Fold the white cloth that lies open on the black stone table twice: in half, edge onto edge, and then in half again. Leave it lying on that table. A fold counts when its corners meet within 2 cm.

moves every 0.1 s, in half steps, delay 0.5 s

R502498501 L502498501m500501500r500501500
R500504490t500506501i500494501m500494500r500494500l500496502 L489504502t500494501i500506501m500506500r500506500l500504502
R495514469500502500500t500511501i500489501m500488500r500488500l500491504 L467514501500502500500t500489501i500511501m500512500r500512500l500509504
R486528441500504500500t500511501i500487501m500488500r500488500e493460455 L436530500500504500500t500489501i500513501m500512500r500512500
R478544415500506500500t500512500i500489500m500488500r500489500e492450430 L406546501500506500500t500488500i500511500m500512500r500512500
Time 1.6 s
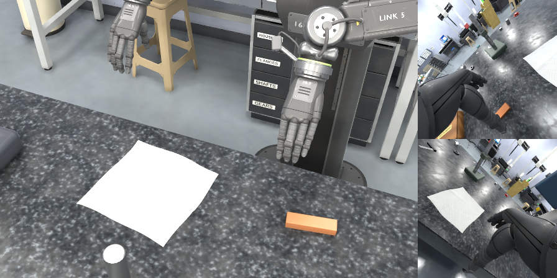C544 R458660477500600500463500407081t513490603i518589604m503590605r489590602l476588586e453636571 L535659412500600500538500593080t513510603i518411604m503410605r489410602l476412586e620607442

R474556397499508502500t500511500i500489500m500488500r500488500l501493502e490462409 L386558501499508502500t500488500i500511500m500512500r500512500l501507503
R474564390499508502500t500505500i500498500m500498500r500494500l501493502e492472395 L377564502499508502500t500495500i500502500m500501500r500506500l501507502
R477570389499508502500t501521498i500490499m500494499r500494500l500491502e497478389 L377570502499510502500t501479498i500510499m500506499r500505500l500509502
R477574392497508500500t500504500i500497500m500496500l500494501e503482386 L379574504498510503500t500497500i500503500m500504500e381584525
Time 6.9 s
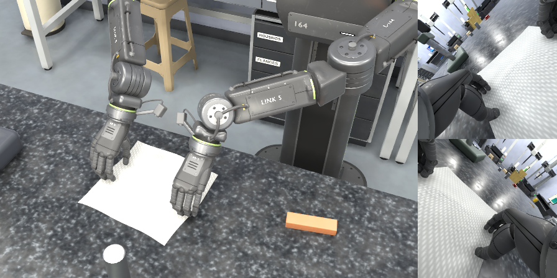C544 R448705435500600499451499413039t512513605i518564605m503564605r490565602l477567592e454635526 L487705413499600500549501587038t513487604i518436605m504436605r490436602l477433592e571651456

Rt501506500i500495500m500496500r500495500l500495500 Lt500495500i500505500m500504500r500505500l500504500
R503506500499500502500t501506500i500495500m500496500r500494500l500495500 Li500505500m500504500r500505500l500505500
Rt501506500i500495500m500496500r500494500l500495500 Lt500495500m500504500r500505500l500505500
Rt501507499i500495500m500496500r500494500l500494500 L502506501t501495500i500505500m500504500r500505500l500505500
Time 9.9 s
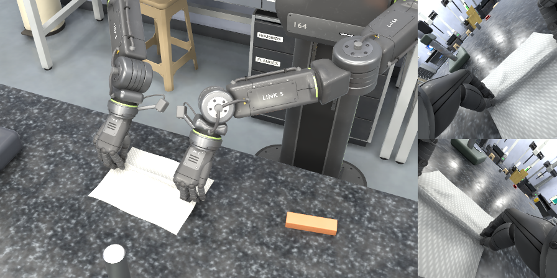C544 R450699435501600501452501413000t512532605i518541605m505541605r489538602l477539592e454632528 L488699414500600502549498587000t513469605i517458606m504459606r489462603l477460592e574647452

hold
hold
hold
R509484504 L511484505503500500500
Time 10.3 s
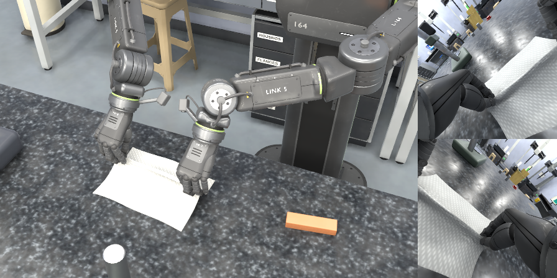C544 R451698436501600502452502412000t512533605i518541605m505542605r489538602l477539592e454632528 L489698415501600502548498587000t513468605i518458606m504459606r489462603l477460592e575647452

R517468510503498500500 L521468512504498498500
R535450520504498498500 L538448523505498496500
R548438530507496497500 L551438535505496496500
R559434538508496496500e501470523 L565434543508496496500e560452455
R567438544510496497500 L574438548508496496500e565436461
R575446547511496495500 L580446553509496494500e566426467
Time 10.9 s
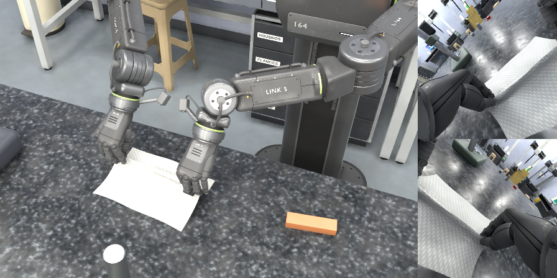C544 R451697436501600502452502412000t512533605i518541605m505542605r489538602l477539592e454631529 L489697415501600503548497587000t513468605i518458606m504459606r489462603l477460592e576646451

R578454549511496495500 L584456554509496494500e566420474
R574464548508496496500 L583468553509496494500e560424482
R567474544508496496500 L574476548509496494500e551430490
R556482536 L561484539e541446495
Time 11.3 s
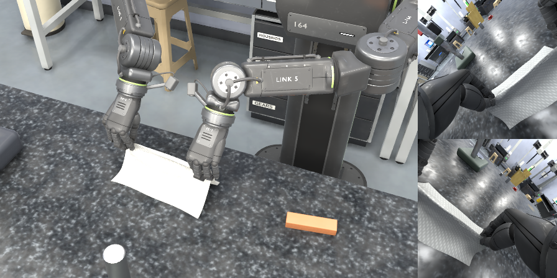C544 R458688441503600505454506412000t512533605i518541605m505542605r489538602l477539592e453627533 L497688420502600505547494588000t513468605i518458606m504459606r489462603l477460592e585639444

R542488528 L548490530506498495500e528460498
R527492517 L531494518505498496500e517476500
R513496509503498500500
hold
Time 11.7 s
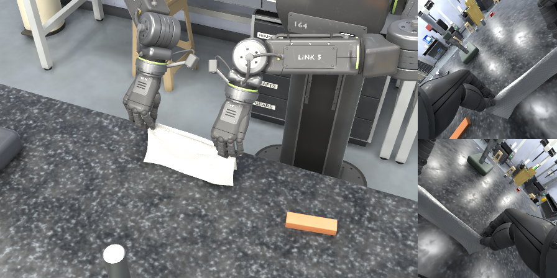C544 R470681448505599510456511411000t512533605i518541605m505542605r489538602l477539592e453624537 L509681429504599509545490589000t513468605i518458606m504459606r489462603l477460592e595627441

hold
R502498501500500500500
hold
hold
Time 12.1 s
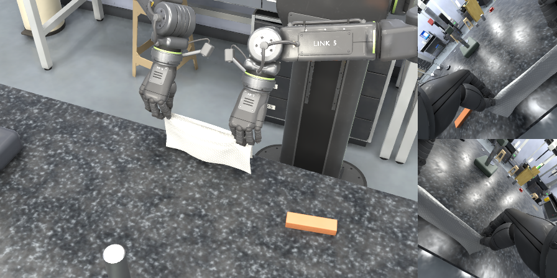C544 R476679452505599512457513411000t512533605i518541605m505542605r489538602l477539592e453623538 L516679433506599512543486589000t513468605i518457606m504459606r489462603l477460592e599621441

hold
hold
hold
hold
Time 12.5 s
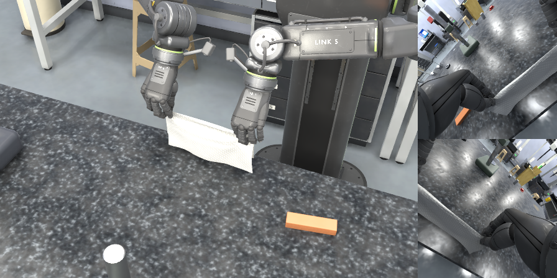C544 R476679453506599513457514411000t512533605i518541605m505542605r489538602l477539592e453623537 L516679433506599513543485589000t513468605i518457606m504459606r489462603l477460592e599621441

hold
hold
hold
hold
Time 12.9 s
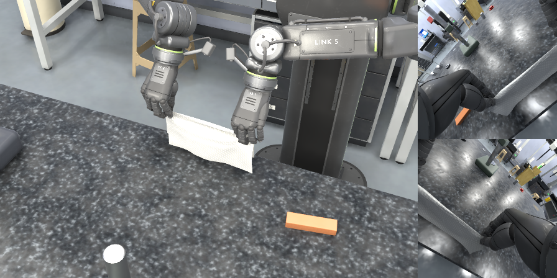C544 R476679452506599512457514411000t512533605i518541605m505542605r489538602l477539592e453623537 L516679433506599513543485589000t513468605i518457606m504459606r489462603l477460592e599621441

hold
R502500501 L503500500
R499506492 L499506492e492496504
R494516481 L492516480e487492508
R486528465 L484528464
R478538452 L478538452
R474546444 L475546442499500502500
R472550440 L473550438
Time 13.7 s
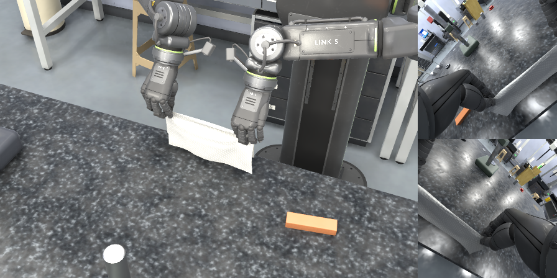C544 R476680452506599512457514411000t512533605i518541605m505542605r489538602l477539592e453623537 L516680433507599513543485589000t513468605i518457606m504459606r489462603l477460592e599621441

R472550440 L473550438
R472550440 L472550440
R472550440498500499500e518518441 L473550438
R472548440 L473550438e456574513
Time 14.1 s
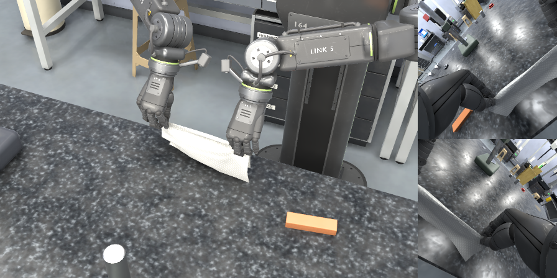C544 R473685446506599513457514411000t512533605i518541605m505542605r489538602l477539592e454624531 L513685427507599513543485589000t513468605i518457606m504459606r489462603l477460592e595623442

R474544444 L475546442e459580515
R478540449 L479542450e463574520
R482532460 L484534461e465562521
R487522471 L490526470
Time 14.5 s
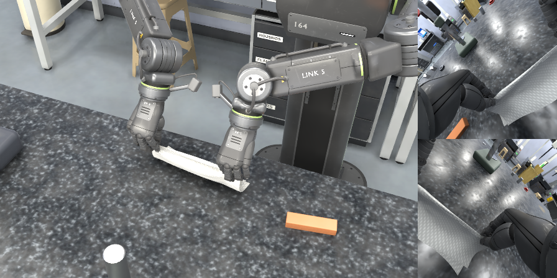C544 R469692437506599513457514411000t512533605i518541605m505542605r489538602l477539592e456627525 L508692418506599513543485589000t513468605i518457606m504459606r489462603l477460592e591629442

R495512484
hold
hold
hold
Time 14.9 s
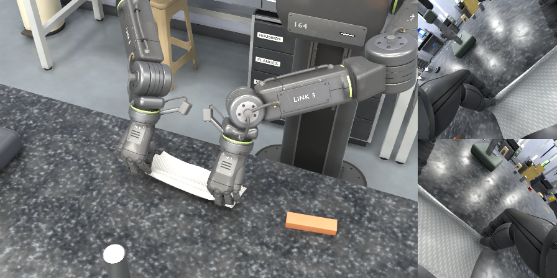C544 R464700427507599513457515411000t512533605i518541605m505542605r489538602l477539592e460631515 L504700408506599513543485589000t513468605i518457606m504459606r489462603l477460592e584642445

R502500501
hold
R504492505 L505494504
R507480510 L509486509
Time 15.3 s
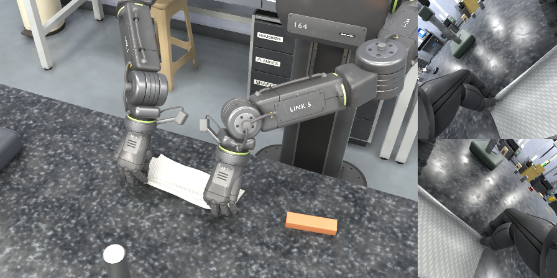C544 R463702425507599512457514411000t512533605i518541605m505542605r489538602l477539592e460632513 L503702406506599513543486589000t513468605i518457606m504459606r489462603l477460592e582645446

R513464519500502500500 L513474517499502502500e519494487
R521450532 L517464525
R527442542500504500500 L521456532498504499500
R532440551502504501500 L525454538500504500500
R535444557502504501500 L528456543500504500500
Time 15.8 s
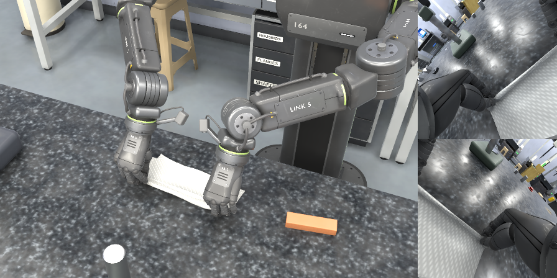C544 R463701425507599512457514411000t512533605i518541605m505542605r489538602l477539592e460632513 L503702406506599513543486589000t513468605i518457606m504459606r489462603l477460592e582645446

R539450563502504501500 L529462546500504500500
R539458563500504500500 L529468546500504500500e532464486
R537466559500504500500 L527476544500504500500e524458490
R532476551 L526482539e522456494
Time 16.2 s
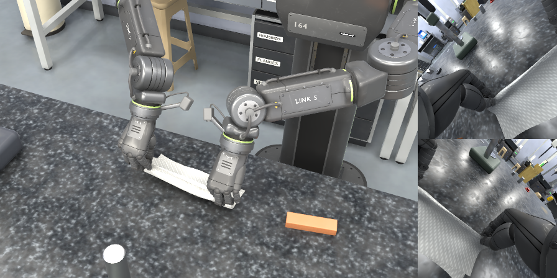C544 R466693431507599512455514412000t512533605i518541605m505542605r489538602l477539592e458628519 L505696410506599512544487589000t513468605i518457606m504459606r489462603l477460592e588642443

R527482542 L521488532501502498500
R519488529 L516492522
hold
hold
